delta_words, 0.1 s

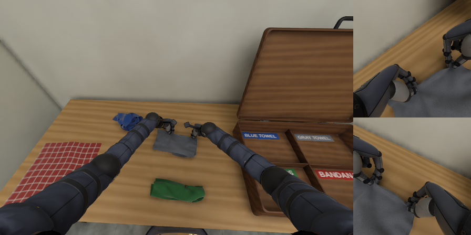R 100 743 468, -25 96 -10, 13 14 98, 0, tips 15 41 125, 24 49 125, 6 52 126, -10 40 65, -21 39 59. L -36 742 499, 18 96 -20, -29 -14 -95, 0, tips 16 -42 123, 24 -55 125, 6 -54 124, -10 -43 56, -22 -41 51. Base. Head 0 50. Camera 771, 0 77 64, 100 0 0

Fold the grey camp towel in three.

R up 16 near 2 tipaway 0t501514496i499494499m499493496r500500497l501500498 L up 15 near 2t500493497i499504498m500505498r500500500l500500501 B500500500 E500501
